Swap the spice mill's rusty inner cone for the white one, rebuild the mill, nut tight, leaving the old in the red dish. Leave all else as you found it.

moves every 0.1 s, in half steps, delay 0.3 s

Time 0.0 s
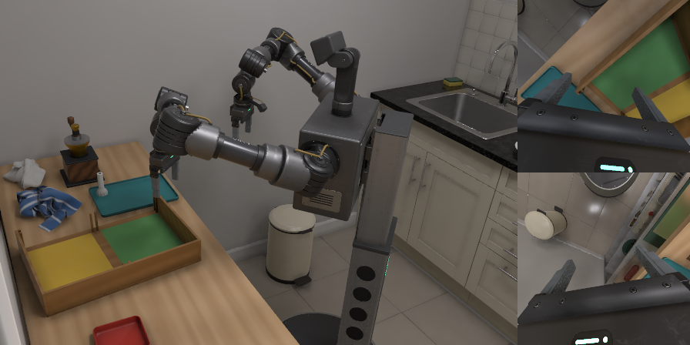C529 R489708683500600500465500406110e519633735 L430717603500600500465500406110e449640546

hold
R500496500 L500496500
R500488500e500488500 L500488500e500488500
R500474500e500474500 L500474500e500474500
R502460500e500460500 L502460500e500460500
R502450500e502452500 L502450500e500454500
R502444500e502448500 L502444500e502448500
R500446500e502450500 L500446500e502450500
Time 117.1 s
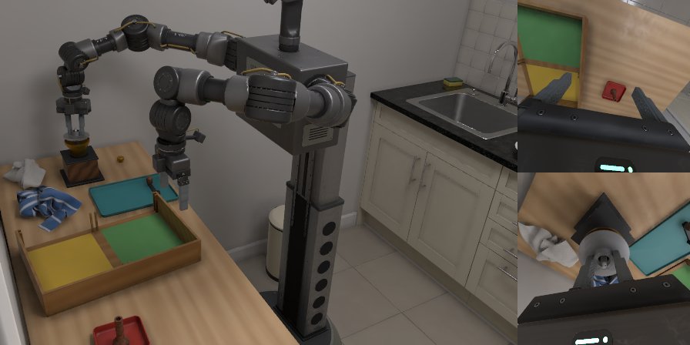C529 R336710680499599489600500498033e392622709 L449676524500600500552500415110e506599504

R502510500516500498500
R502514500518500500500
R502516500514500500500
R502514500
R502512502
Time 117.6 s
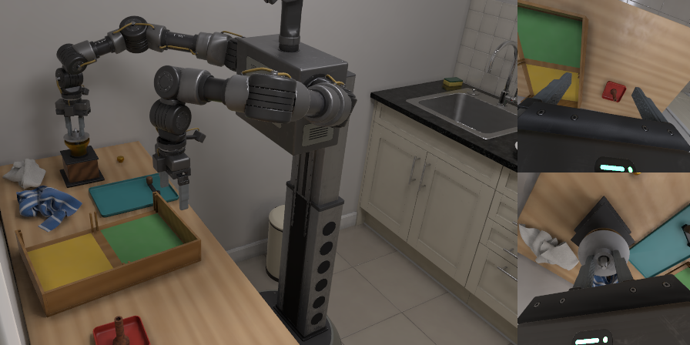C529 R336711680500600496600500499033e391622705 L449676524500600500552500415110e506599504

hold
hold
hold
R502502502500500500523
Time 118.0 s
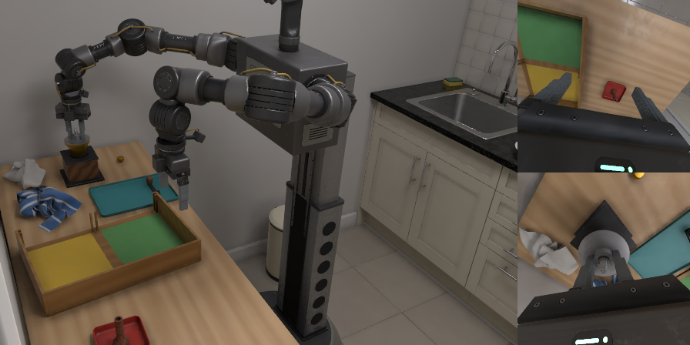C529 R336714680500600500600500498033e391624701 L449676524500600500552500415110e506599504

hold
hold
hold
R500496498
R500484498
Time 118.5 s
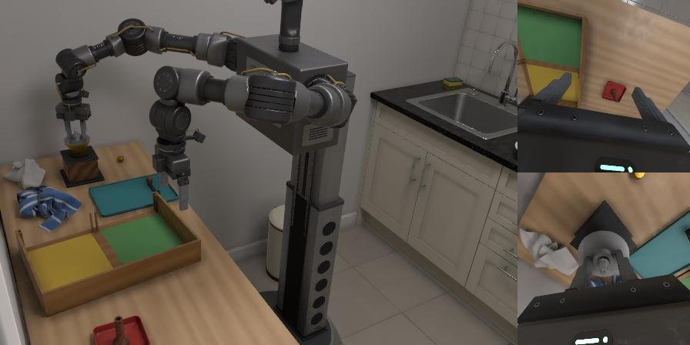C529 R336714680500600500600500498049e391624702 L449676524500600500552500415110e506599504

R500466500
R502440500
R506426500500500500492
R522438490500496500500
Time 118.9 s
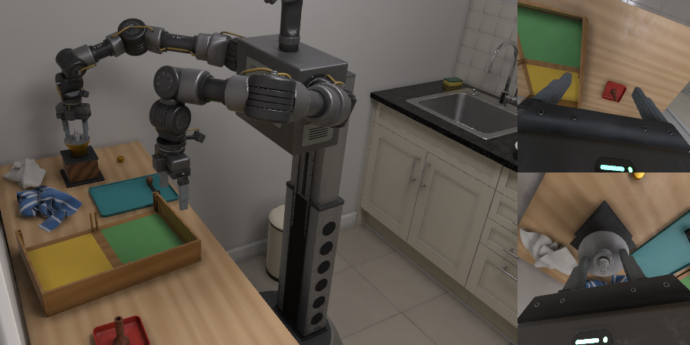C529 R336713680500600500600500498056e391623702 L449676524500600500552500415110e506599504

R546466478500492500500
R572486465500488500500
R592496461500484498500
R606498459500482498500e514486546
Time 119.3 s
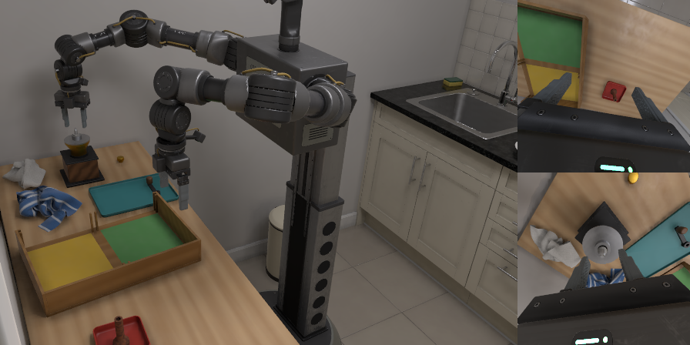C529 R337701680500600500600500499048e392616704 L449676524500600500552500415110e506599504

R612498457500482500500e512486534
R614498455500482500500
R614500453500482498500
R614502453500480498500
